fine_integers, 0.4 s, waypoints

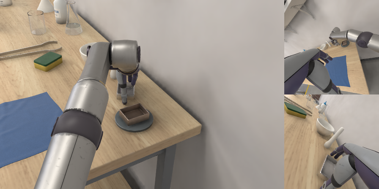R 787 -359 23, 9 -4 -99, 99 -5 10, 100, tips 16 -7 137, 28 110 138, 5 110 138, -11 31 88. L 391 -28 286, 0 0 -100, -86 50 0, 106, tips 17 12 136, 28 -115 137, 5 -116 138, -18 -116 134. Camera -70 -374 606, 82 -4 -58, -2 -100 4
78686,-35912,2298,22077,20966,594,10040,1623,-700,13701,2791,11001,13824,550,10979,13793,-1089,3066,8800,39148,-2796,28560,15646,-27242,0,10560,1651,1208,13575,2840,-11491,13726,550,-11557,13784,-1764,-11601,13379

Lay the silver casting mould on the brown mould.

78582,-35862,2192,22139,21023,553,9192,1626,-273,13705,2791,10601,13824,550,10473,13793,-1089,3066,8900,39144,-2803,28554,15643,-27241,2,10560,1651,1207,13575,2840,-11490,13726,550,-11557,13784,-1764,-11601,13379
